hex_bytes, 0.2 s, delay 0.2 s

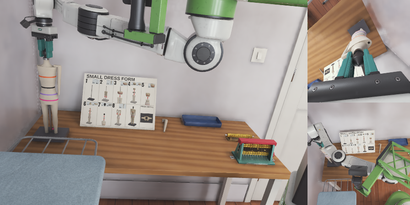R -451 263 1067, 0 100 0, -95 0 32, 26. Base. Camera 683, 4 38 92, 99 -10 0

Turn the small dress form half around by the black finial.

8008027CE800800800FEC800800800
